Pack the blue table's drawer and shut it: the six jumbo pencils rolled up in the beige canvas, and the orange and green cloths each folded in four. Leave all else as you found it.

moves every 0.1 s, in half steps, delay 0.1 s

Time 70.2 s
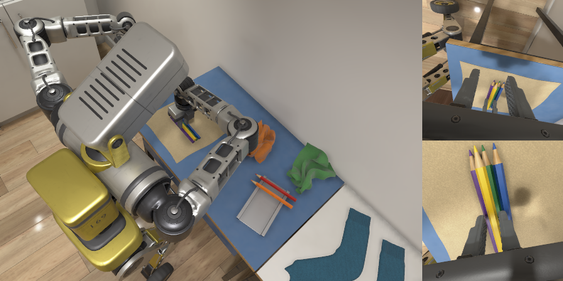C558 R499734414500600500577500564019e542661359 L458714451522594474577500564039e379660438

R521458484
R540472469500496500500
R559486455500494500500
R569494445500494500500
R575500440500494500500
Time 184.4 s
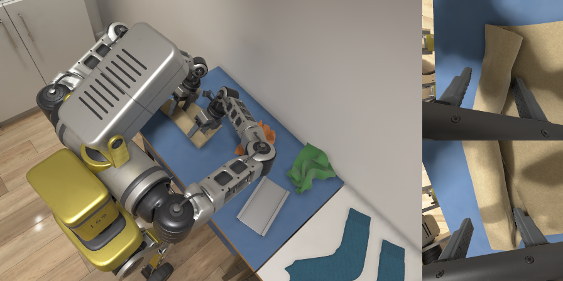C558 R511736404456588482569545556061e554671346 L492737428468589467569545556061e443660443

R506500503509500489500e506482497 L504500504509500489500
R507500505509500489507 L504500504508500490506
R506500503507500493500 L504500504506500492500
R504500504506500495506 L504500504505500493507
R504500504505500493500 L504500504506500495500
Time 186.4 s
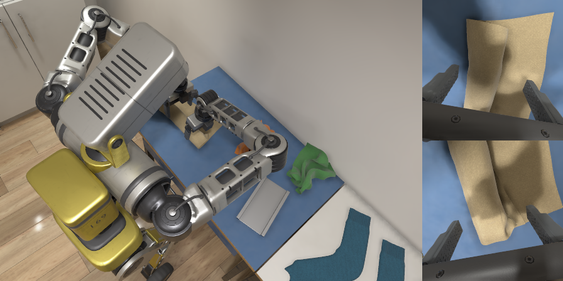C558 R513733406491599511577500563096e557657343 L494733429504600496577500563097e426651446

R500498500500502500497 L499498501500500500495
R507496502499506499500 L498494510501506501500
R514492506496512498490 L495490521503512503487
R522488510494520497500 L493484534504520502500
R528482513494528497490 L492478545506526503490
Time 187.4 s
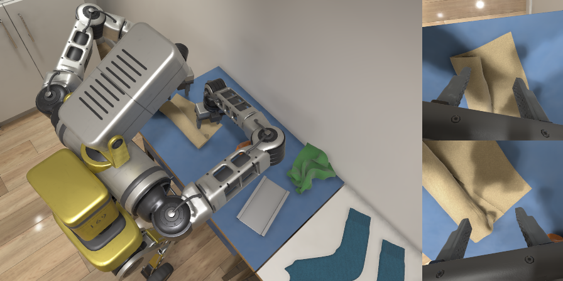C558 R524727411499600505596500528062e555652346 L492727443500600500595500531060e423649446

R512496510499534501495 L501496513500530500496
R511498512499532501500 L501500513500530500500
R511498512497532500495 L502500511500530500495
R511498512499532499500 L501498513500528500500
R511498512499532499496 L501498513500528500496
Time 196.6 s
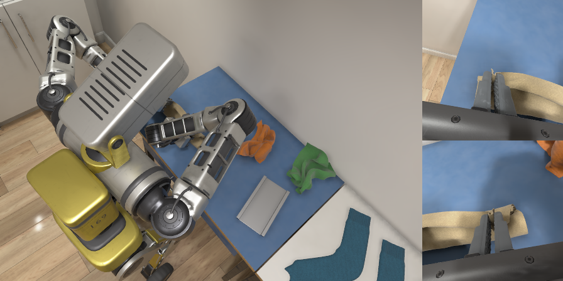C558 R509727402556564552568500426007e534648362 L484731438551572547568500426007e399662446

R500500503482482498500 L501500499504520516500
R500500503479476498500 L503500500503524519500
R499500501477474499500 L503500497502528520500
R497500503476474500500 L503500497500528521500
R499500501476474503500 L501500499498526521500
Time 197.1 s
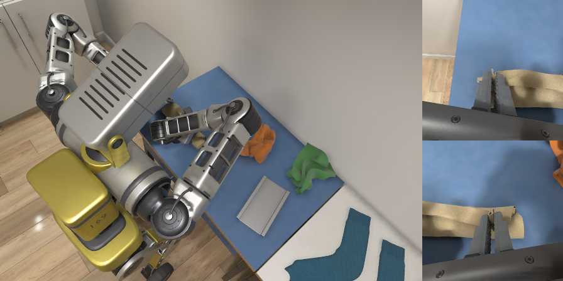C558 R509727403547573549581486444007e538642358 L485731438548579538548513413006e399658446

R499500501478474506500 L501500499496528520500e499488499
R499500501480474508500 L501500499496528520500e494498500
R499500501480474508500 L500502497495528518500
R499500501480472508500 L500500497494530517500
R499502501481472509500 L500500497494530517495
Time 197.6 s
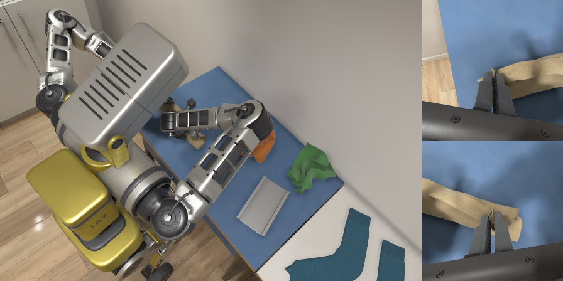C558 R509727403533584543592481467007e543638353 L485731438541588525524516404003e399656446

R497502500483472508500 L500500497495530515500
R497500500484472509500e514490482 L501500499494530514500
R497500500485470511500 L501500499491530514500
R500500500485470511500 L500500497491532511500
R497502500488470511500 L500500497492532510500
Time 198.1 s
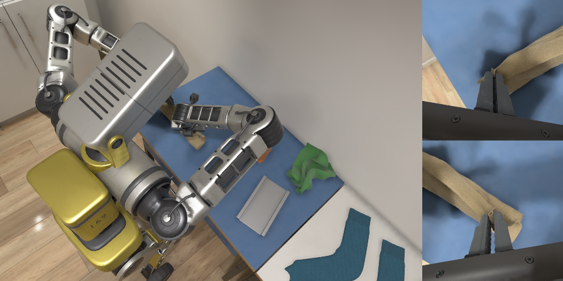C558 R508728403512593534599488499007e549636346 L485731437532595506490509401002e402651446

R497502500490468509500 L499500499492532510500e517492501
R496502498491468511500 L500500497491532508500
R497500500491468511500 L500500497490532507500
R499500499492468510500 L497500497491534505500
R496502498495466510500 L497500497494534503500
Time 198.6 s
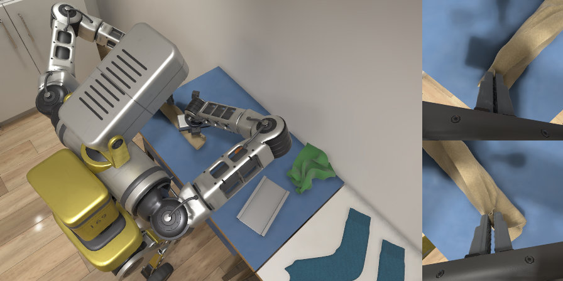C558 R507728403493596526595499530007e554640342 L485731436524596489460499408002e405651446

R496502498498466507500 L497500497496534501500
R497502497500466503500 L499500499497534500500
R497502497500466500500e504510499 L499500499501534499500
R497502497503466497500 L497502497504534496500
R497502497506466495500 L497502497506534495500
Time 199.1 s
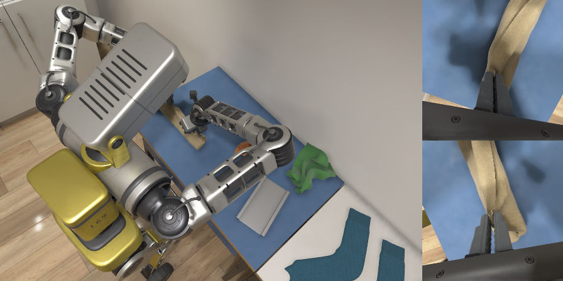C558 R506728402482596521581503559006e557644340 L485731435519596480433498426002e407653447

R497502497507466493500 L497502497506532495500
R496504496505468493500 L497500497505532493500
R496504496505468493500 L496500498506534492500
R497502497507466493500 L496502498507534493500
R497502497507466493500 L497502500507532493500
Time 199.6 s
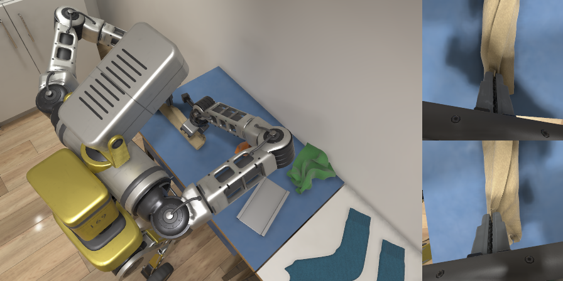C558 R505729402481596520561495579003e557646340 L484731435519596480415506448002e406654447

R497504497506468492500 L499502499506532495500e500496500
R496504496506468492500 L496502498506532495500
R497504494506466492500 L497502500507532493500
R499504496506466495500 L496502498506532492500
R497506497506468495500 L496502498505534493500
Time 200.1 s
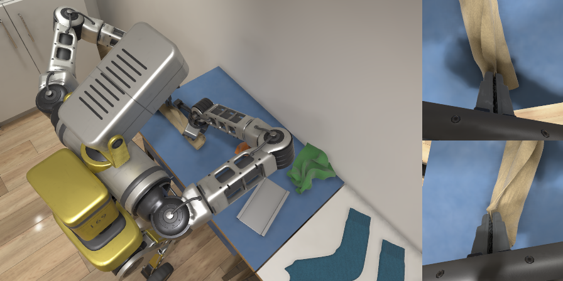C558 R505730400482596521528485595003e558647340 L483732434519596480403515481002e405655447

R497506497506468492500e499498501 L497504500506534495500
R497506494506466492500 L497504500507532493500
R499504496505468493500 L497502500507532493500
R500504494504474496500 L497502500506528495500
R500504497504480496500 L496502501504520496500
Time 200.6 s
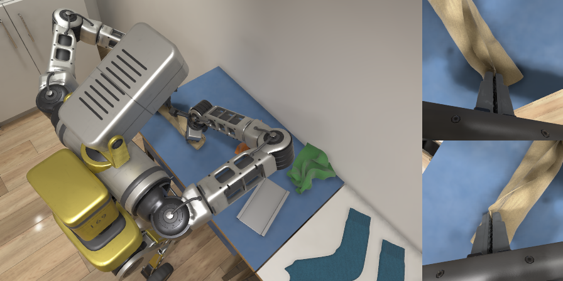C558 R504731400481596520499479598003e558648340 L482732434519596480403521510002e404656447

R500502497502488496500 L499502501503510497500
hold
L499500501
hold
hold
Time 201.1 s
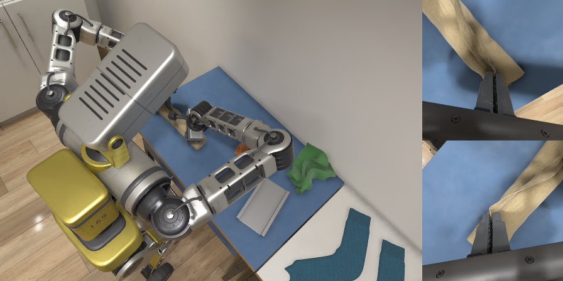C558 R504732399481596520489477597003e558648340 L482732434519596480405523519002e403656447

hold
hold
hold
hold
R501500499500496500500 L500500503501508499500
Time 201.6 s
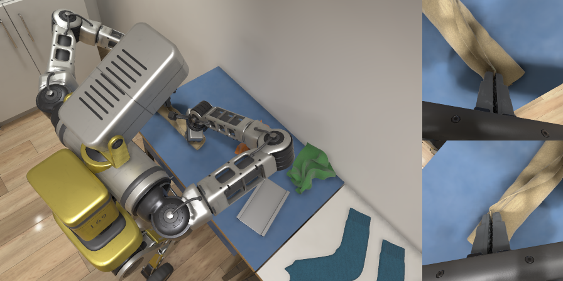C558 R504732399481596520489477597003e558648340 L482732434519596480405523519002e403656447

R501500499501492499500 L497500503503516497500e497494500
R501500499504488499500 L497500503503522494500
R500502497506484497500 L497500503505528493500
R503502497504482496500 L497502503505530493500
R503502497504482496500 L497502503506530492500
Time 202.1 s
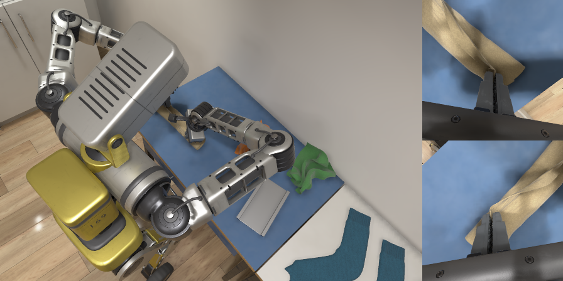C558 R504732399480595522477474594003e559648339 L482732434520596478412527538002e403657446

R503502497504484499500 L497500503506530492500
R502502496504484499500 L496500501506530492500
R502502496504482496500 L496500504506528492500
R500502497504482496500 L496502504506528492500
R503502497504482496500 L497502503506530492500
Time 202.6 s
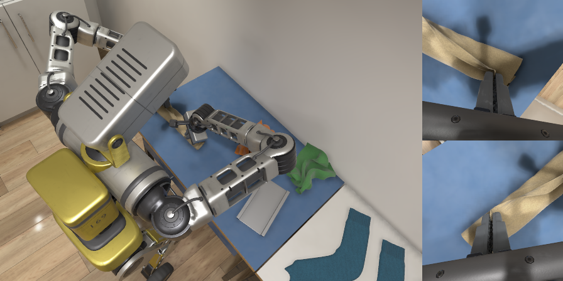C558 R504732399479595524461469587003e560649338 L481733434522595477429532563002e400658446

R503500497504482496500 L498500504506530492500
R503502497504484496500 L497500506506530492500
R503502497506484497500 L497502506506528492500
R503502497503486497500 L497502506505524493500e499496499
R503502497501490499500e500492497 L497500506504518496500
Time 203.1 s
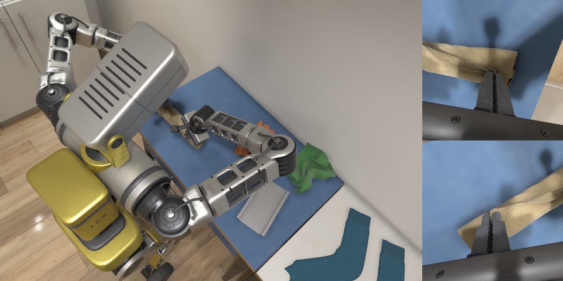C558 R504733399477594526446466577003e561651337 L481733434523594475452534581002e400659446

R503500497501494499500 L498498504504510499500
hold
hold
L498500504500500500500
hold
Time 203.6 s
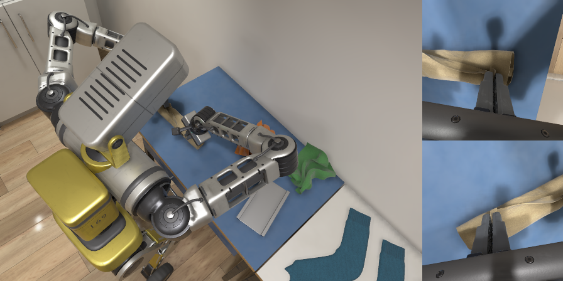C558 R504733399476594526443465574003e561649337 L481733434523594474458533584002e400658446

hold
R500500500500500500500 L500500500500500500500
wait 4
R500500500500500500500 L500500500500500500500
hold
hold
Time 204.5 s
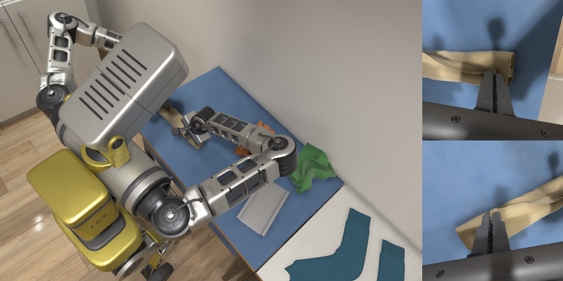C558 R504733399476593527442464574003e561649337 L481733434523594473459534585002e400658446

hold
R501500499499502499504 L499500501500500500510
R502500496 L500500503501498501505
R502498496497502500510 L500498503503498500503
R501498499 L500498500
hold
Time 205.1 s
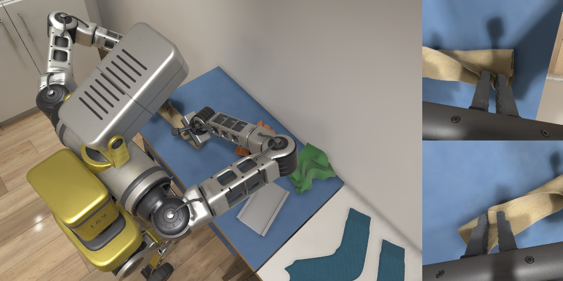C558 R504733398477594525444466575014e561649337 L481733434524594475458533585015e399658446

R499500501
L501500499
hold
R499500501500500500510 L500500500500500500510
L497496500
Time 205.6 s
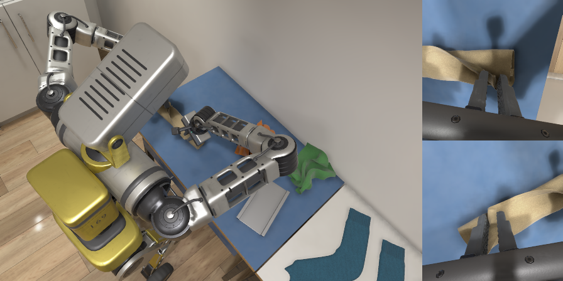C558 R504733399477594525444466575020e560649337 L481733434524594475458533585015e399658446

R499494499500500500509 L496488501499500501515
R502480490 L493474504501498501500
R506470486499502499503 L490468507500494503506
R508472485494510500500 L491474505500482508500
R509476486490518498504 L497484506501472513505
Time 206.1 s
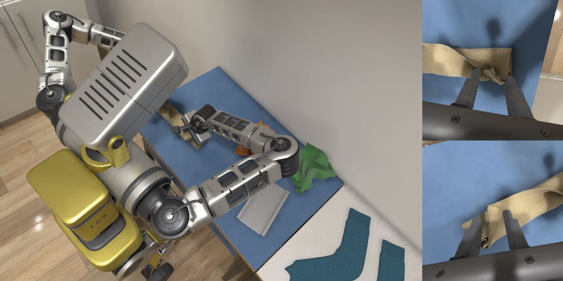C558 R505728396478594525445467576032e561647335 L479727435523594476454532583036e397657445

R513478488487524498500 L498486504502470514500
R515480487487526498503 L497486506502468514506
R515480487487528498500 L498486507501468513500
R513482488487526498500 L500486506502472511503
R510486491489518499500 L500490503502480509500
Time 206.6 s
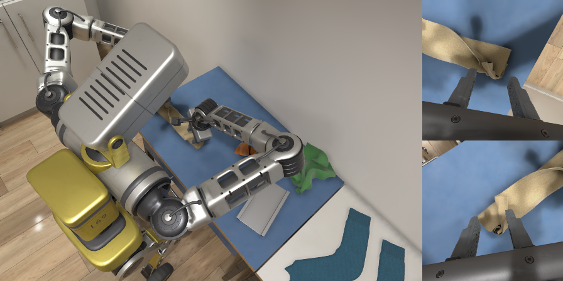C558 R508722393484597519464477591039e561641333 L478723437516597483428524565050e399653445

R507492496494512500500 L500494503500488506500e508488500
R504496499497506500500 L501496501500494503500
L500498500
hold
hold
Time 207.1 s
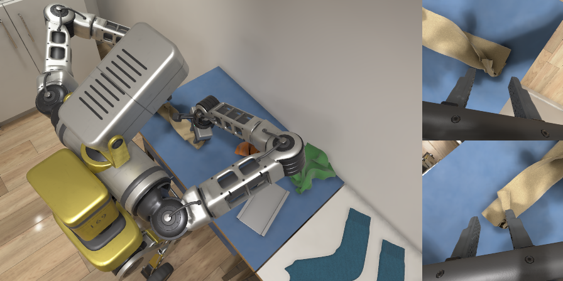C558 R510720392486598515471481594039e560639332 L478722437514598485422520559050e400651445

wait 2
L501500501
R501502501
hold
R500500500
hold
L501500499500500500505
R510492493499498499500 L513502496501502501500
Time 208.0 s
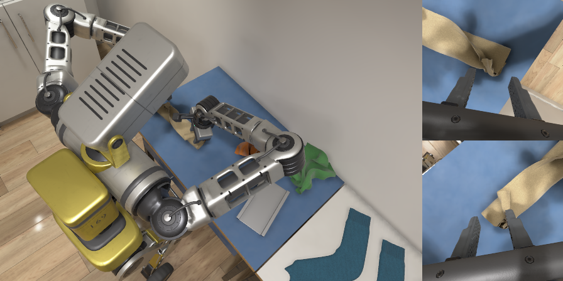C558 R510721392486598515471481594039e560639332 L478722437514598485422520559050e401651445

R525484486499494496497 L527504491501504501513
R545472475497490494500 L547508484506508503500
R561460466495486494497e517480444 L566510478507510505512
R571456462493482493500e514478438 L576512474508512506500
R574456465493482490500 L578512472510512505514
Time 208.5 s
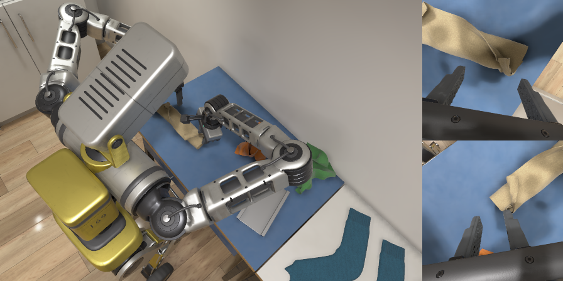C558 R521713386489599512462485591033e564635320 L491724433510599488426515565080e419650447

R578460470493482490500 L575514472510512505500
R580464475492480491500 L573520474510512505500e594500482
R583466481492476491500 L555540477508510506500e582508480
R584468485491476490500 L531562480510506508500
R568476489492482491500 L515560487508502506500
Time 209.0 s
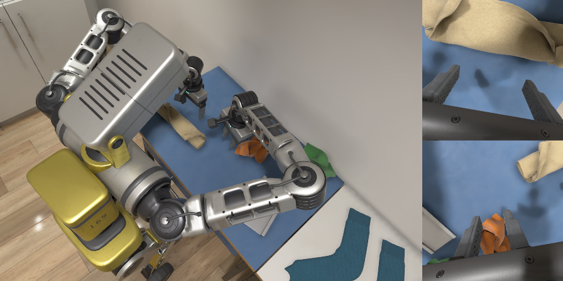C558 R541704379496600505445494584033e566634310 L508730427504600495432506573094e439651443

R548484494495486494500 L506544492506500503500
R527492497 L502524496504500502500
L499508499
hold
hold
